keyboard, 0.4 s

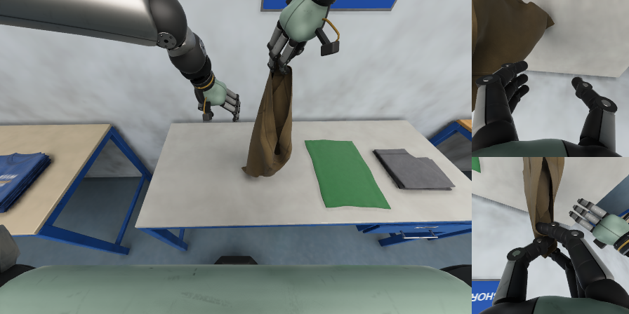R 111 174 438, -22 91 36, -85 0 -52, 0, tips 0 -2 142, 23 -13 140, 0 11 150, -23 -12 140. L -47 339 458, 24 91 35, -97 19 18, 74, tips 0 46 145, 23 -44 147, 0 -45 147, -23 -45 147. Base. Head 0 52. Camera 1578, 0 79 61, 100 0 0

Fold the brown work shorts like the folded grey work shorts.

L> a3 r2 x1 ring 0 1 0
